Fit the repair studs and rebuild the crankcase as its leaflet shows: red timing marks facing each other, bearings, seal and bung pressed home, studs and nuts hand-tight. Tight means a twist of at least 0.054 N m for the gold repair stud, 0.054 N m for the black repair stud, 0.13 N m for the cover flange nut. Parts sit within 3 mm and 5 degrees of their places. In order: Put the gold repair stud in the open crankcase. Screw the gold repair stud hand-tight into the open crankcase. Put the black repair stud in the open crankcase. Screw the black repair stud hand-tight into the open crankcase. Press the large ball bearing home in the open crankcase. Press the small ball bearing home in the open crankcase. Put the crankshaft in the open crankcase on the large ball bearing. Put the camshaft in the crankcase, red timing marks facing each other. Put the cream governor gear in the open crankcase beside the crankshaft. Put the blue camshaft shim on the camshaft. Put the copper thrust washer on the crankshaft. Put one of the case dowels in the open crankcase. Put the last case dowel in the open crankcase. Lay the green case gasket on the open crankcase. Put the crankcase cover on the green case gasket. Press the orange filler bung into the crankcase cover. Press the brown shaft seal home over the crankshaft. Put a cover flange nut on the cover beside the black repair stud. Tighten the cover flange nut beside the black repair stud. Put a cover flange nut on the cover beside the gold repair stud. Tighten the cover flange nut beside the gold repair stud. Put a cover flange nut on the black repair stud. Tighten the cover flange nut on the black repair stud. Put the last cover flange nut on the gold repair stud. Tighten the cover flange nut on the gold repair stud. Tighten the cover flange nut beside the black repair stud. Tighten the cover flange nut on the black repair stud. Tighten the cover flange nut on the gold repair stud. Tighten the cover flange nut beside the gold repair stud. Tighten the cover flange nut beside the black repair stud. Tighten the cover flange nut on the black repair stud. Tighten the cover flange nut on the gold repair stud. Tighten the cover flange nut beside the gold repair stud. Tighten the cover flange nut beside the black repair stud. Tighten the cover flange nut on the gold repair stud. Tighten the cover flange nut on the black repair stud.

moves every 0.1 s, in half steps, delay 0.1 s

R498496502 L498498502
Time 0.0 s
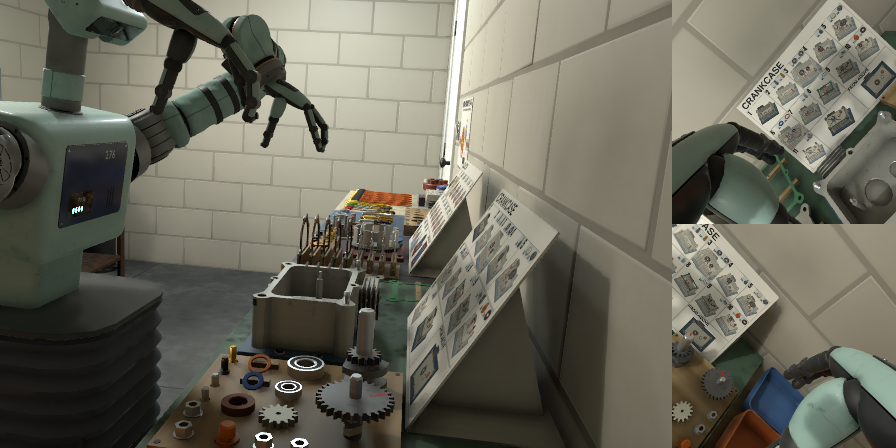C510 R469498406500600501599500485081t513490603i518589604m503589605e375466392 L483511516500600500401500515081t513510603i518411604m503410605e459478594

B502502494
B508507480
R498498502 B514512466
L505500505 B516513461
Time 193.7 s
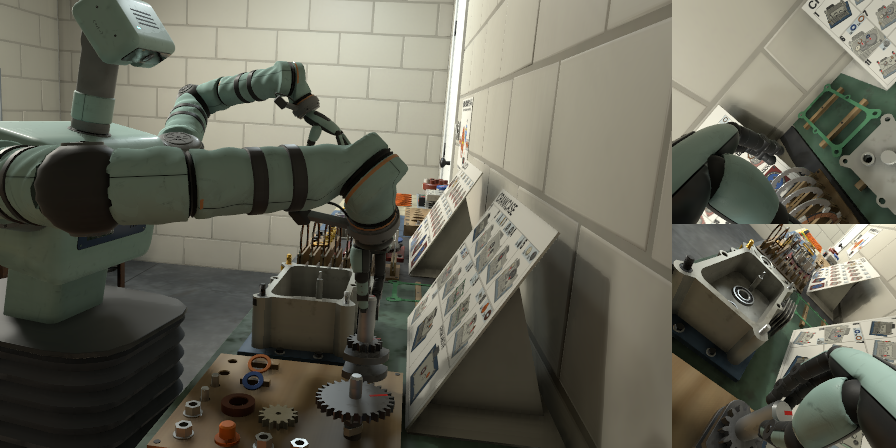C510 R515556441499600500528500596013t513527604i521551605m505554605e442518395 L496524589500600500401500511081t513510603i518411604m503410605e410496630

Ri497487495
hold
R496490500
R496476500
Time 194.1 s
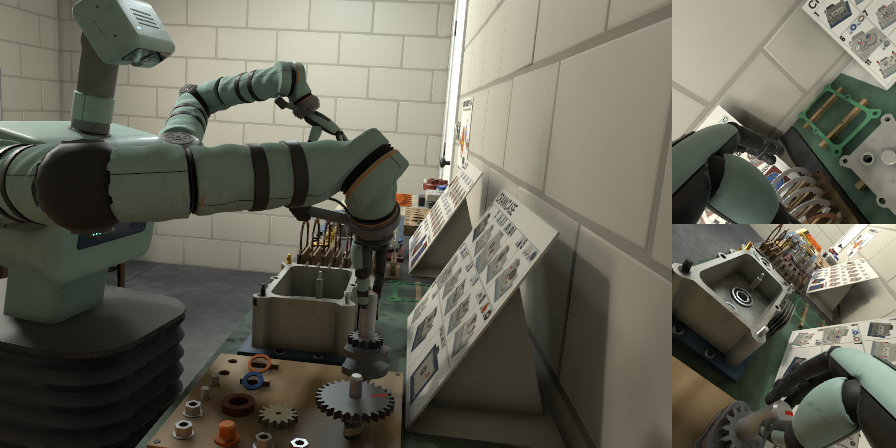C510 R516556441499600500528500596012t513528604i521550605m504555605e442517395 L496524588500600500401500511081t513510603i518411604m503410605e411496630

R498458500
R496432502
R494410506500506500500
R488406525500522498500
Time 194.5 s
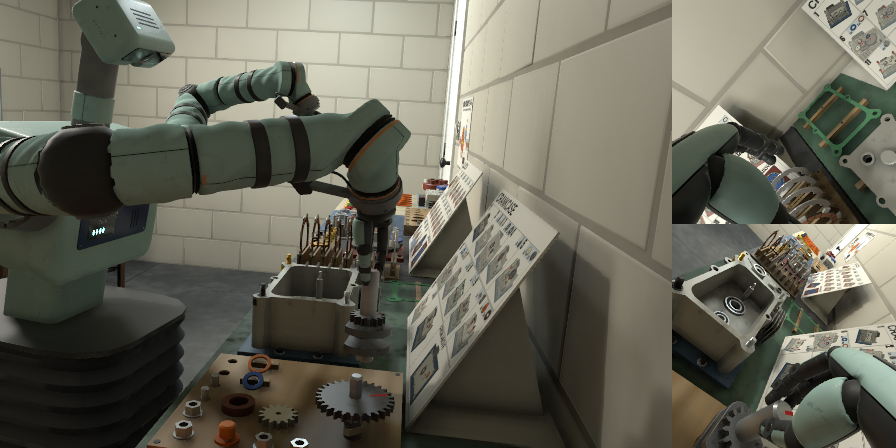C510 R516546441499600500529500596012t513528604i521550605m504555605e443514396 L496524588500600500401500511081t513510603i518411604m503410605e410496630

R481416545500538498500
R476442558500550498500
R474468564502554498500
R476484564502556498500
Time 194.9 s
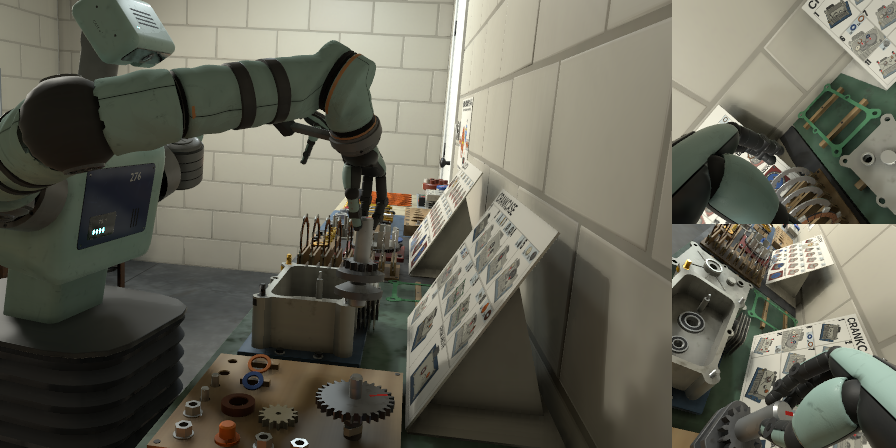C510 R512532451500600499557500582012t513528604i521550605m504555606e439503396 L496524589500600500401500511081t513510603i518411604m503410605e410496630

R478490566500558498500
R476492566500558498500
R474494566500558498500
R475492568500558498500
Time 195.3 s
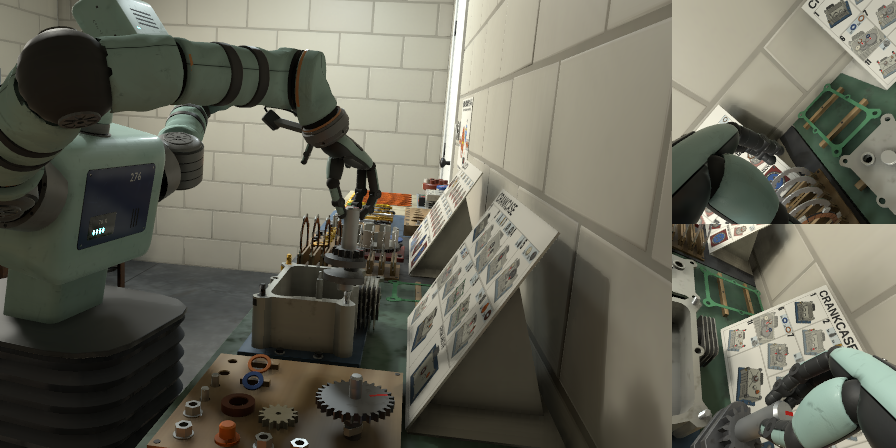C510 R508531466501600499587499550012t513528604i521550605m504555606e437492399 L496524589500600500401500511081t513510603i518411604m503410605e411496630

R475490568500558498500
R476490566502558498500
R476492566502558500500m500487493
R476492564500558498500
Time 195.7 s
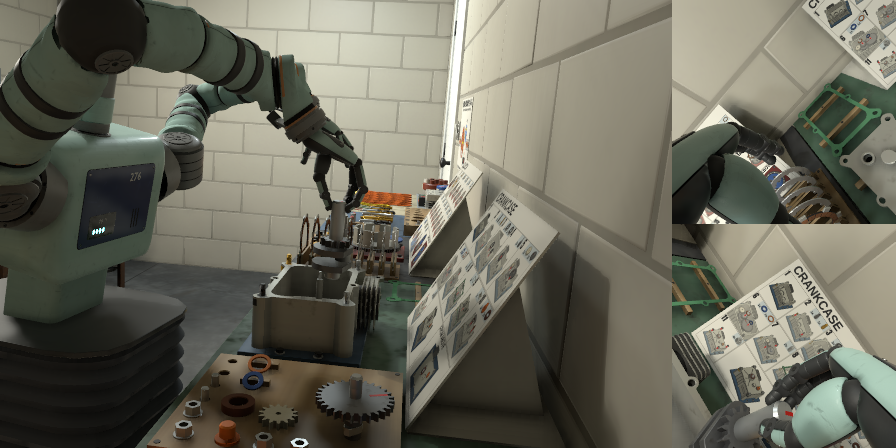C510 R504531481501600499600499508012t513528604i521550605m504555606e439478414 L496524589500600500401500511081t513510603i518411604m503410605e411496630

R478490564500558498500
R478490564500558498500
R478494564500558498500
R478510560500554498500
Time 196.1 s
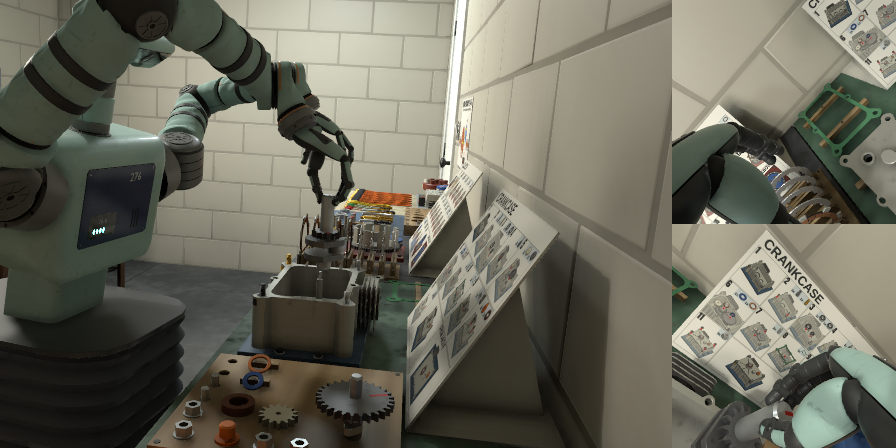C510 R500531496501600498593498464012t513528604i521550605m504555605e439468440 L496524589500600500401500511081t513510603i518411604m503410605e411496630

R480528554500548498500
R484542535500534498500
R491548517500518500500
R496546504500506500500
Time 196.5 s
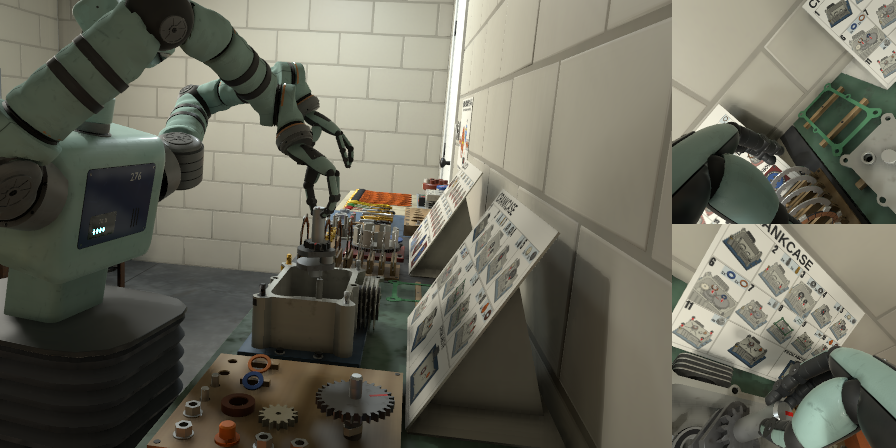C510 R497540506501600497577497436012t513528604i521550605m504555605e439468463 L496524589500600500401500511081t513510603i518411604m503410605e411496630

R496540500
R494530498
R496516498
R496504498
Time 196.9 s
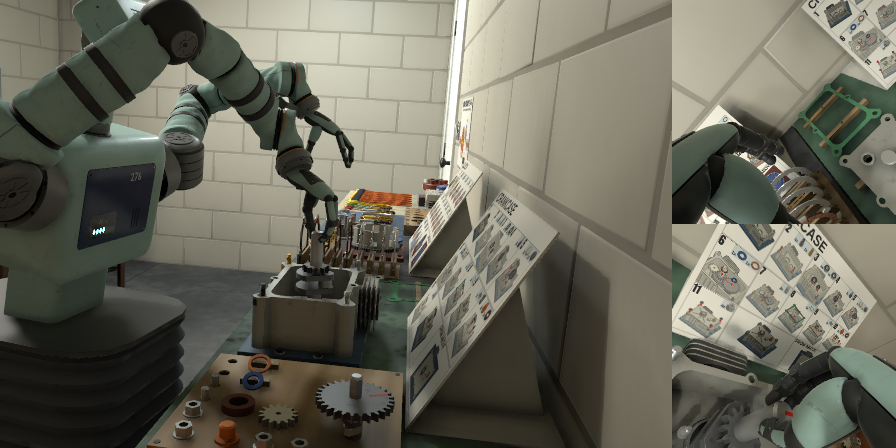C510 R496550507501600497576497435012t513528604i521550605m504555605e442472467 L496524589500600500401500511081t513510603i518411604m503410605e411496630

hold
R496492498
hold
hold
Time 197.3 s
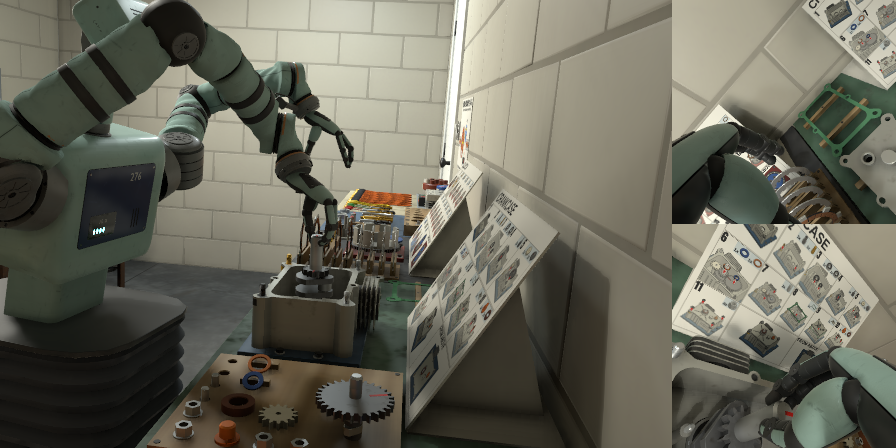C510 R496551507501600497576497436012t513528604i521550605m504555605e442473467 L496524589500600500401500511081t513510603i518411604m503410605e411496630

hold
Rt502523490
R496490498
hold
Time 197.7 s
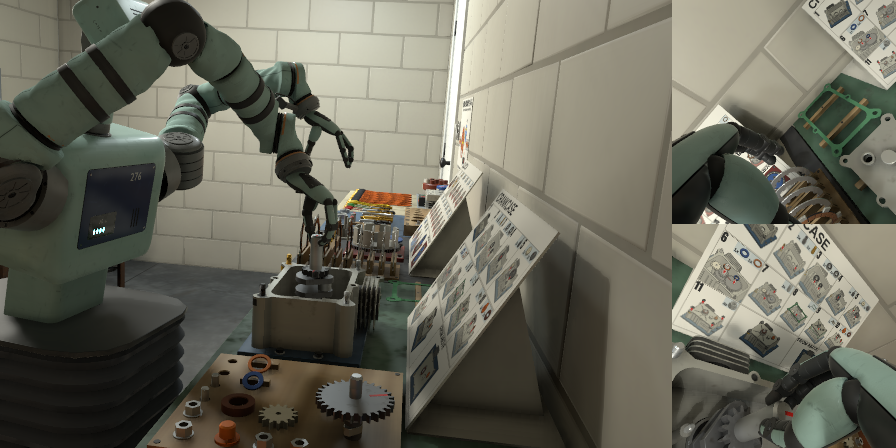C510 R496551507501600497576497436012t513528604i521550605m504555605e442473467 L496524589500600500401500511081t513510603i518411604m503410605e411496630

hold
hold
Re508508497
Re519516485
Re523520482
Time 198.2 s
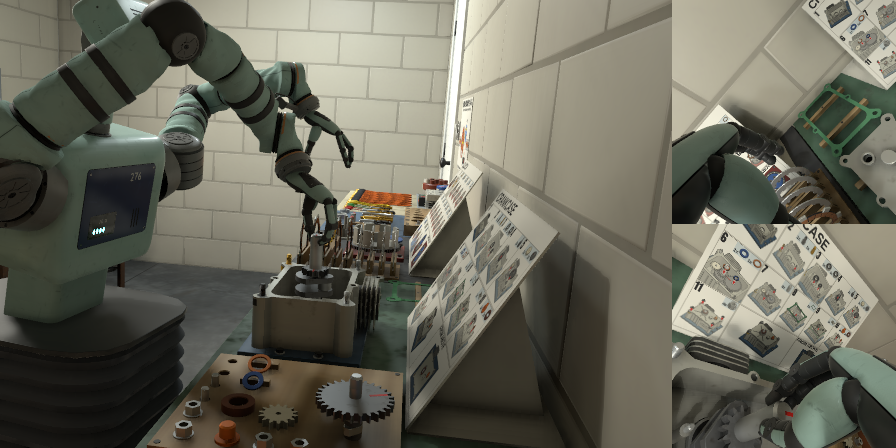C510 R496551507501600497576497436012t513528604i521550605m504555605e443473466 L496524589500600500401500511081t513510603i518411604m503410605e411496630

R498496498500498498500
R498500500498494498500
R496502500498492498500
R496504500
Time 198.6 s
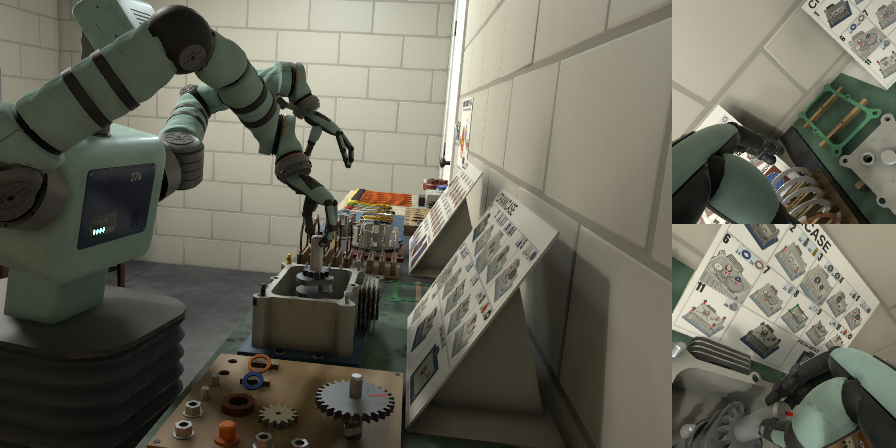C510 R497552507502600496578496437012t513528604i521550605m504555605e445475464 L496524589500600500401500511081t513510603i518411604m503410605e411496630

R498502498
R498502498
R496502498
R496502498
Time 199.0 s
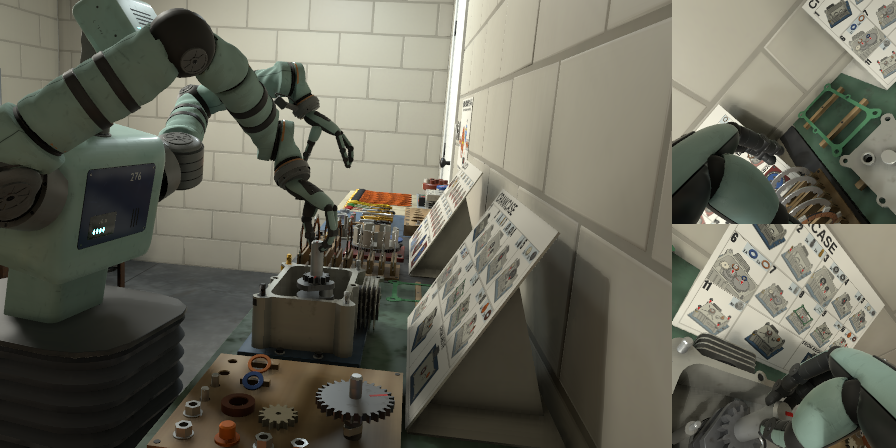C510 R497554507502600496579496439012t513528604i521550605m504555605e446476464 L496524589500600500401500511081t513510603i518411604m503410605e411496630

R496502498
R496502498
R496500498
hold
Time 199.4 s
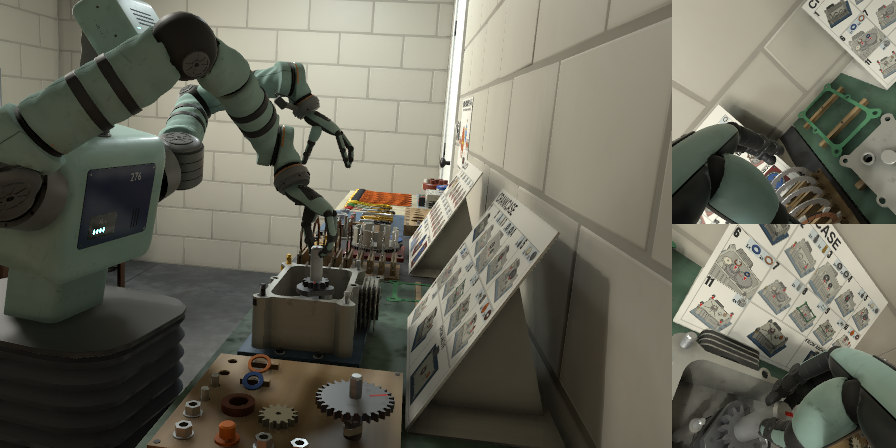C510 R497556507502600496579496439012t513528604i521550605m504555605e447477464 L496524589500600500401500511081t513510603i518411604m503410605e411496630

hold
R498492498
hold
hold
hold
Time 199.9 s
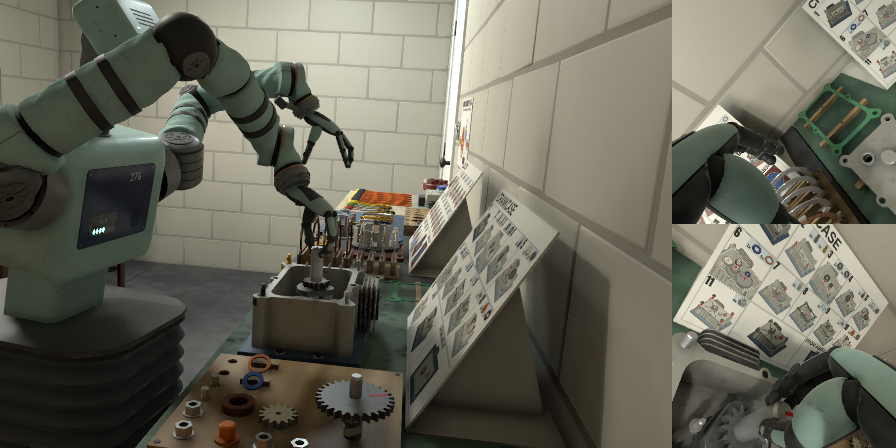C510 R497556507502600496579496439012t513528604i521550605m504555605e447477464 L496524589500600500401500511081t513510603i518411604m503410605e411496630

hold
R496498498t500512496i498494498m500493497
Rt500500499i500499500m500499500
Rt500499500i500501500m500501500
Rt500499500i500502500m500502500
Rt500499500i500502500m500502500
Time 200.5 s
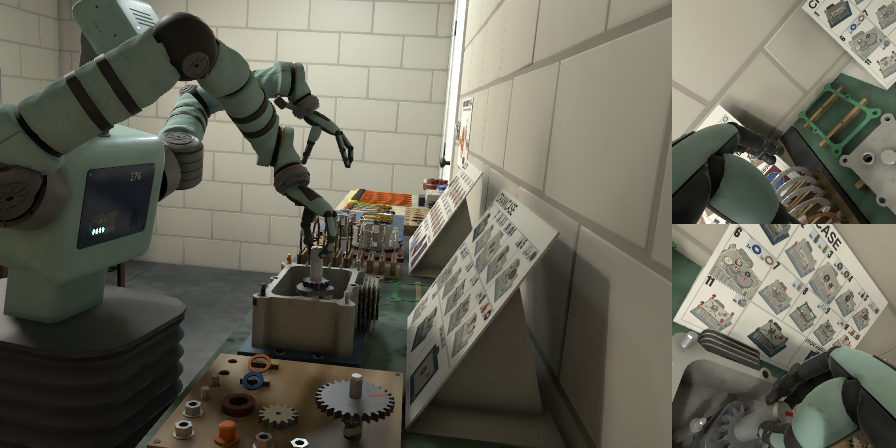C510 R497556507503600496579495439016t513525604i521551605m504556605e447478464 L496524589500600500401500511081t513510603i518411604m503410605e411496630

Rt500498500i500503500m500503500
Rt500496500i500503500m500503500
Rt500497500i500503500m500502500
Ri500502499m500499500
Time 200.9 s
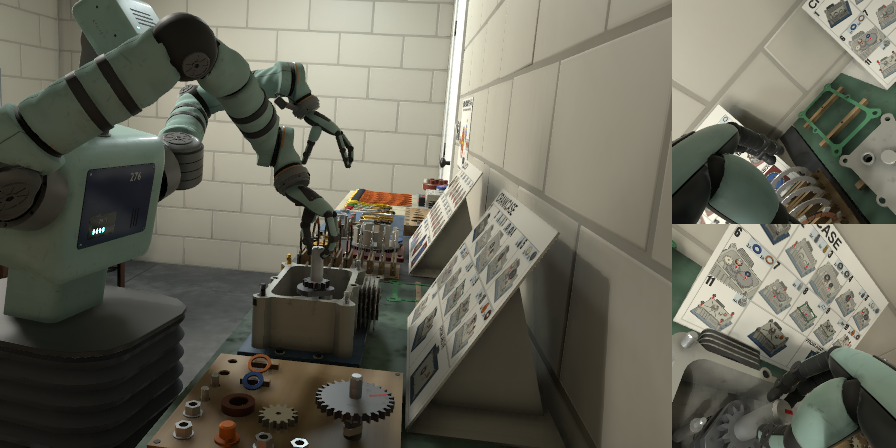C510 R497556507502600496579495439022t513523604i521555605m504560605e447478464 L496524589500600500401500511081t513510603i518411604m503410605e411496630

Rm500497500
R498494498t500499500i500502500
R496488498i499502501m501499500
R496484498
R496484498
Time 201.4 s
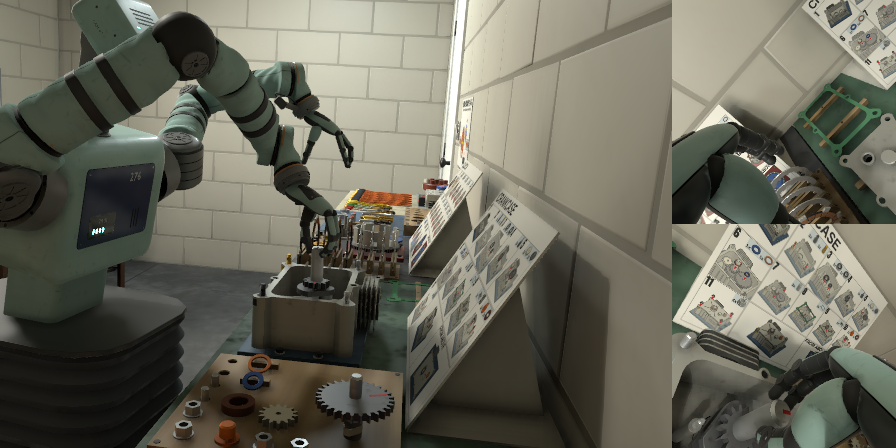C510 R497556507502600496579495439023t513522604i521557605m504557605e447477464 L496524589500600500401500511081t513510603i518411604m503410605e411496630

R496486498
hold
hold
Rt500499501
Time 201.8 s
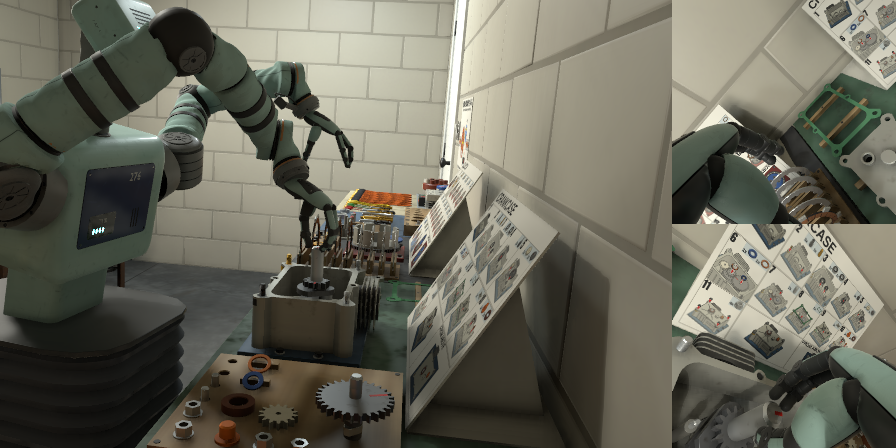C510 R496553507502600496579496439024t513521604i520558606m505558605e446476464 L496524589500600500401500511081t513510603i518411604m503410605e411496630

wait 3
Rt500497500i500505501m500502500
Rt500488502i499515502m500510502
Rt500477500i498523500m499521501
Rt500473498i497523498m498525500
Rt500479497i498518497m498523498
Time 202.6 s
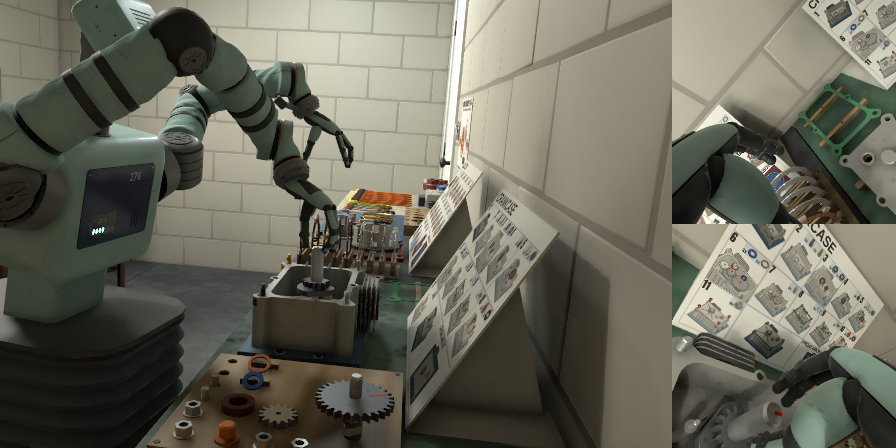C510 R496553507502600496579495439047t512510606i520571607m505567607e446476464 L496524589500600500401500511081t513510603i518411604m503410605e411496630

hold
hold
hold
R501496486t500507501i500498501m500497500
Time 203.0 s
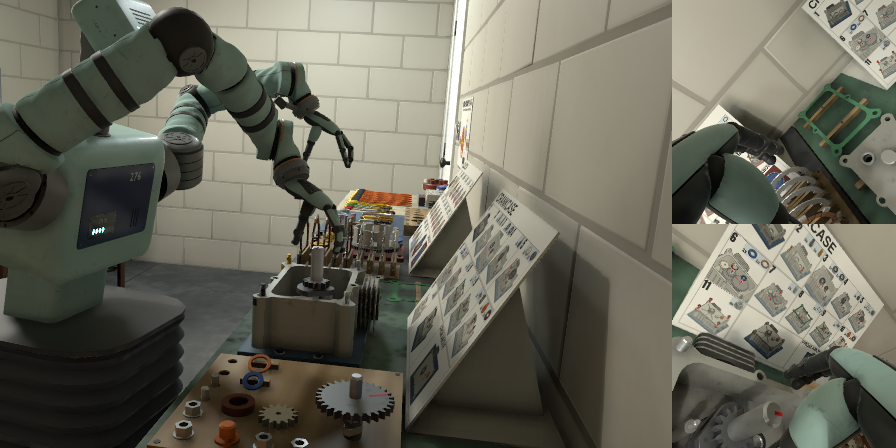C510 R496553507502600496579496439081t512490603i518589604m503589605e446476464 L496524589500600500401500511081t513510603i518411604m503410605e411496630

R504496470t500512501i500492501m500491500
R506498443t500513501i500489501m500488500
R511498419500498500500t500513500i500488500m500488500
R514498405502498502500t500512500i500489500m500488500
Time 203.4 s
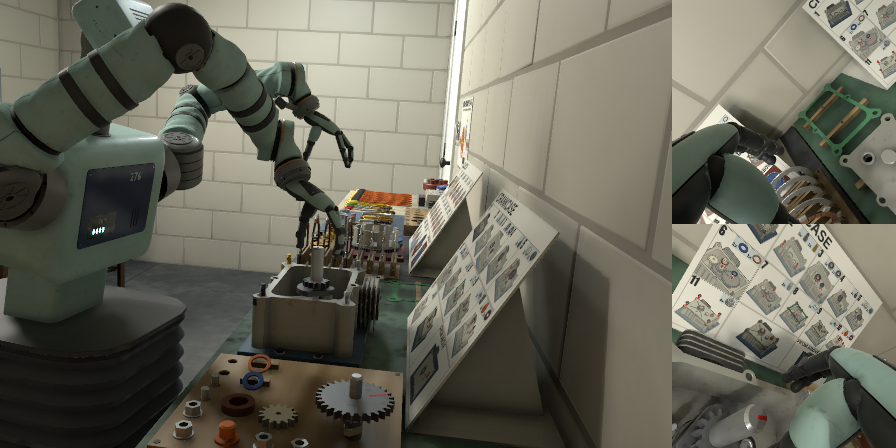C510 R498553500503600496579495439070t512500604i518582606m503582605e446475458 L496524589500600500401500511081t513510603i518411604m503410605e411496630

R515498397t500513500i500488500m500488500
R515498395t500507500i500488500m500488500
R515498395500500500500t500506500i500489500m500490500
R517498393500500502500t500504500i500495500m500495500
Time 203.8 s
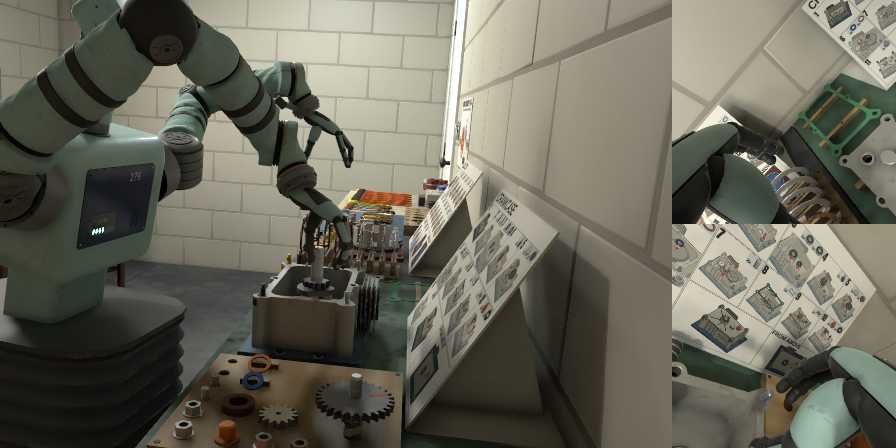C510 R501554478502600497580497440042t512513604i518567605m503568605e445474438 L496524589500600500401500511081t513510603i518411604m503410605e411496630

R517498393i500497500m500496500
R515498393502500500500t501500500m500499500
R515496391t501505499i500494499m500497499
R515494391500498500500t500501500i500499500m500499500
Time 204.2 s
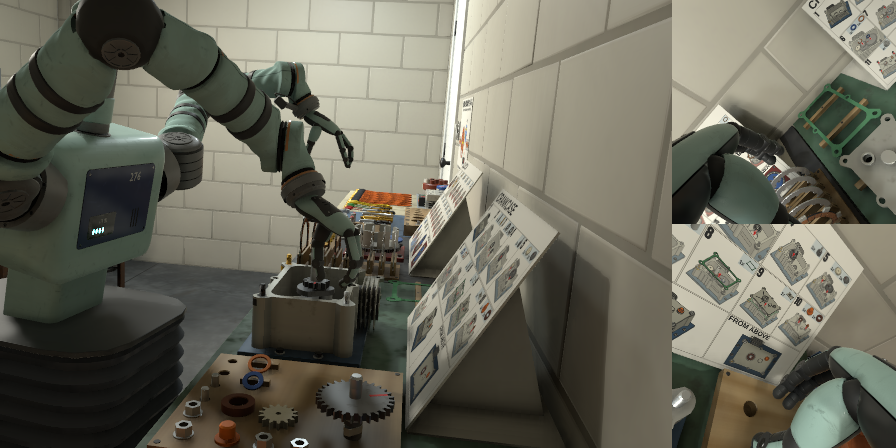C510 R505554454501600498580498440032t513516604i518561605m503561605e441478418 L496524589500600500401500511081t513510603i518411604m503410605e411496630

R513496391t500506499i500496499m500498499
R513498391500500500500t499500500i500502500m500501500
R515498393502500500500t500499500
R515496397m500501501
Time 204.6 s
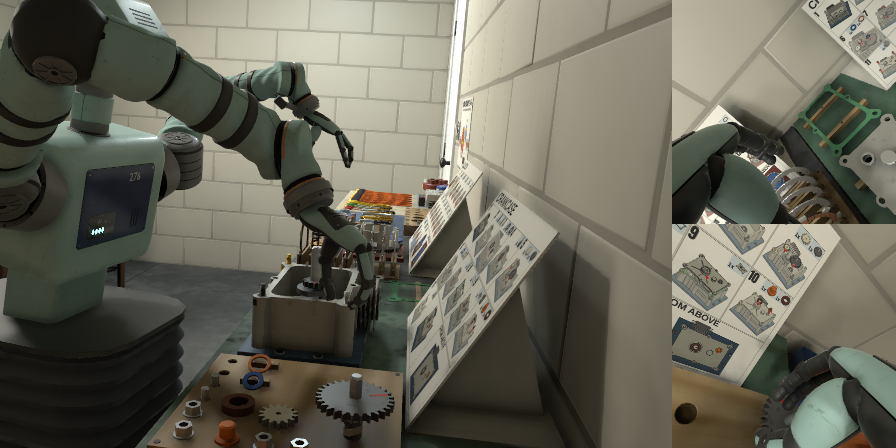C510 R508554430501600499581499441026t513520604i518558605m503560604e433483402 L496524589500600500401500511081t513510603i518411604m503410605e411496630

R514498407500500500500
R509514433
R504530464500500500500
R501528486
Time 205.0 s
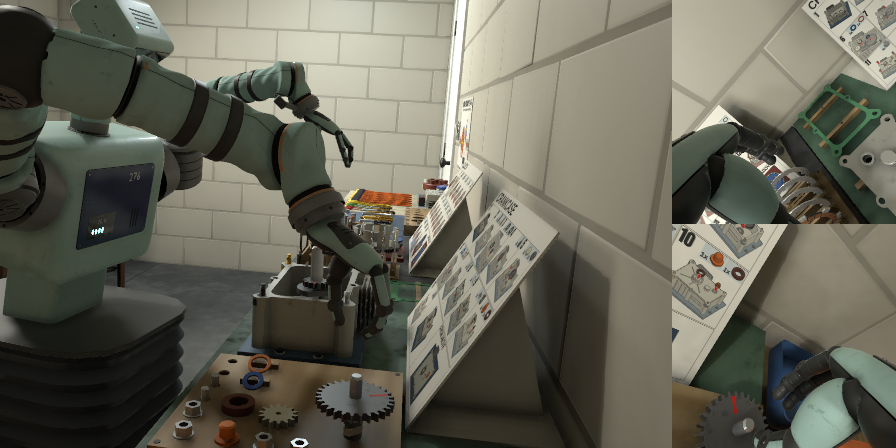C510 R511555411500600500581500441030t513518604i518560605m503561605e427489393 L496524588500600500401500511081t513510603i518411604m503410605e411496630

R498520498
hold
R496500500
hold
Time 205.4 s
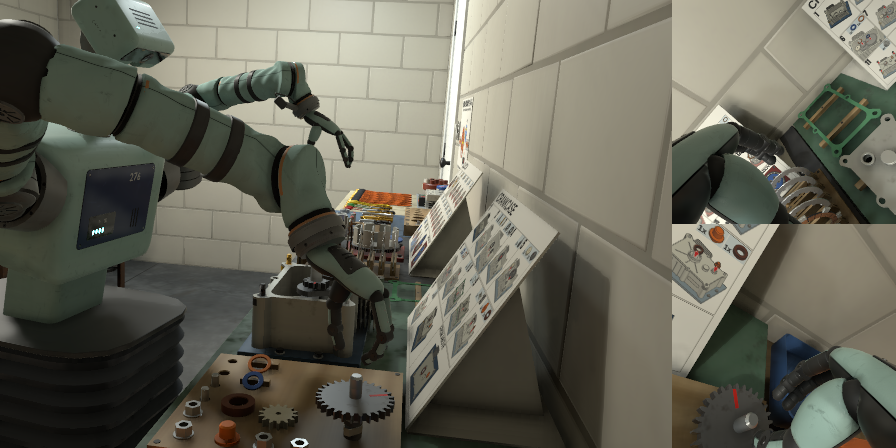C510 R512560409500600500581500441030t513518604i518560605m503561605e428492392 L496524589500600500401500511081t513510603i518411604m503410605e411496630

hold
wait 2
R500498500
hold
hold
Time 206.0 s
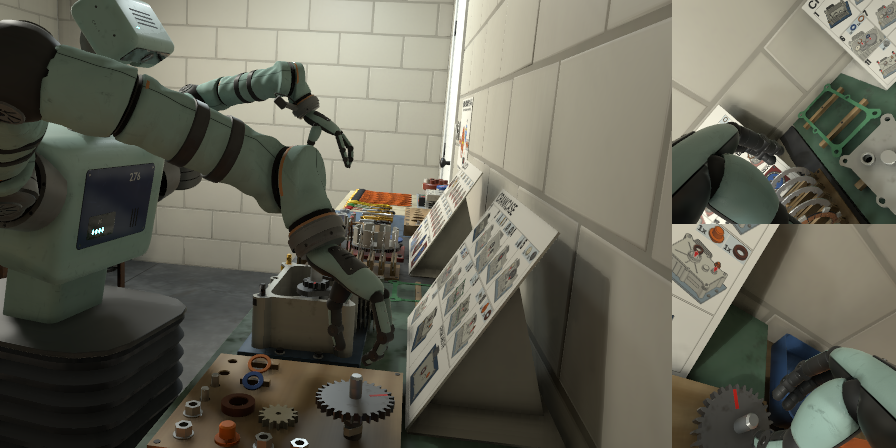C510 R512560409500600500581500441030t513518604i518560605m503561605e428492393 L496524589500600500401500511081t513510603i518411604m503410605e411496630

hold
R498508500
R498522500
R498532500502500500500
R498538500
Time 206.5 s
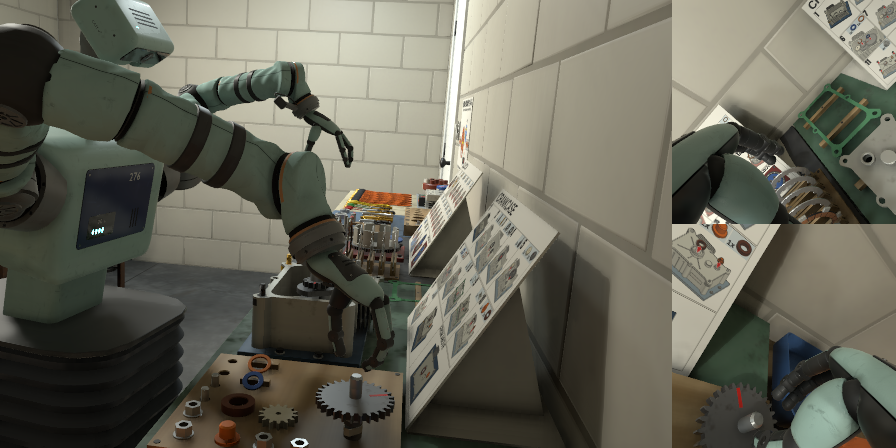C510 R512563409500600500581500441030t513518604i518560605m503561605e429493393 L496524589500600500401500511081t513510603i518411604m503410605e411496630

R500530500
R498518500
hold
hold
